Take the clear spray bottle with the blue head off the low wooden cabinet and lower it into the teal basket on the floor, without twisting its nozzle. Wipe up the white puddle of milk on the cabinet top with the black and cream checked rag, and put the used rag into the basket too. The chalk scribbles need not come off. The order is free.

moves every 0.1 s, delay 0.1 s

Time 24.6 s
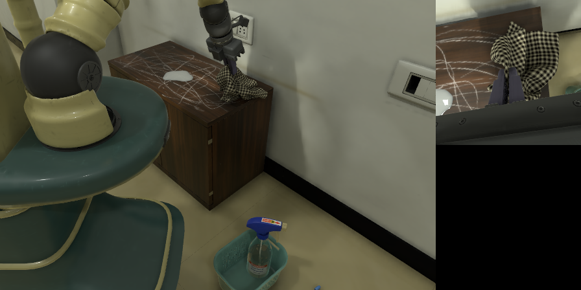C539 R508624497525593527574500432005e471506440

hold
R490503505501498501500
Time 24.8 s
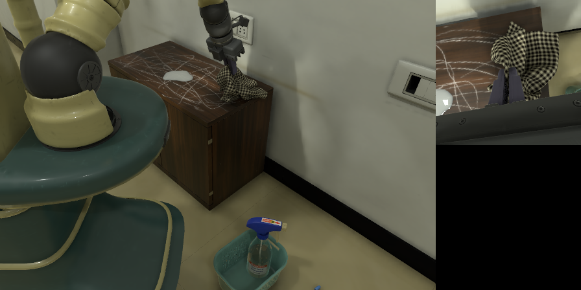C539 R508624497525593527574500432005e471506440

R479506511502497501500
R467509517503495502500
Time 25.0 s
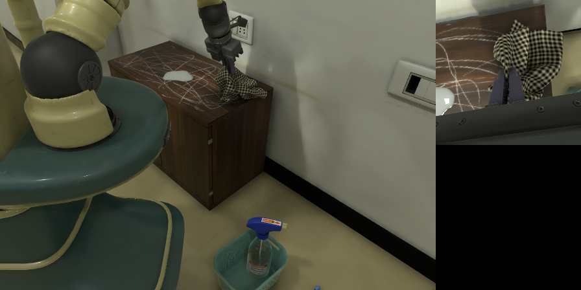C539 R504626499523593529575501434005e469507442

R458512521503493503500
R453514523503493503500
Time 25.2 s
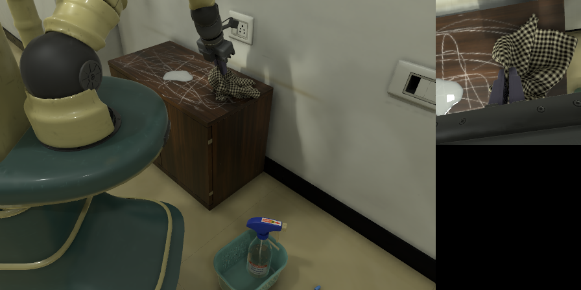C539 R498627502521593531577504437005e467508443

R453514525503493503500
R458516524502494503500
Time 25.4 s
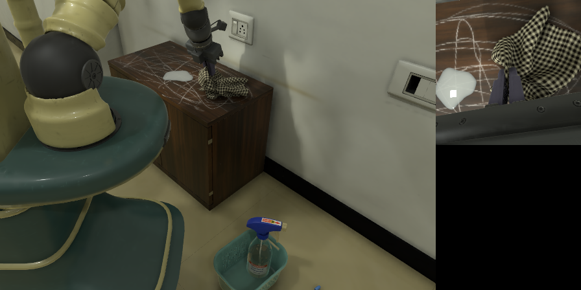C539 R487630507517592534580507441005e463510446

R465518524501496502500
R471516524501498501500
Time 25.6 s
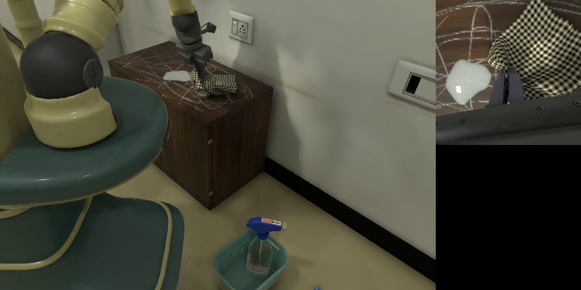C539 R477635514514592536583509445005e458516451

R475512523
R478506523
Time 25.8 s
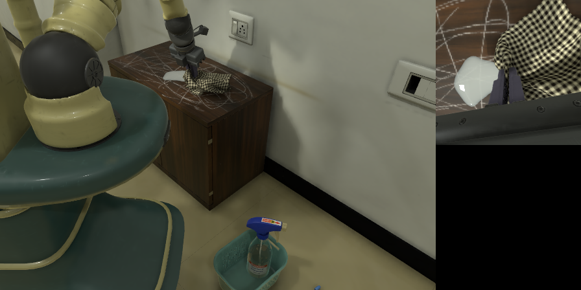C539 R473638517513592536583510445005e456518452

R478502524
R477499525e490513507
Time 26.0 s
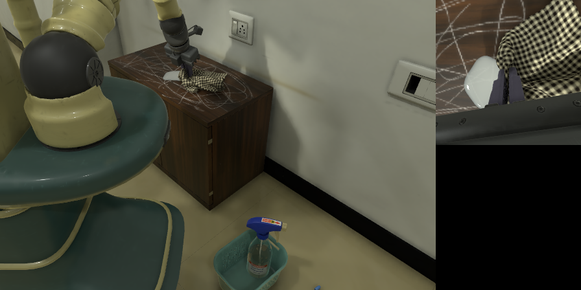C539 R468639522513592536583510445005e452521454

R476499525e489513506
R477499525e487514507
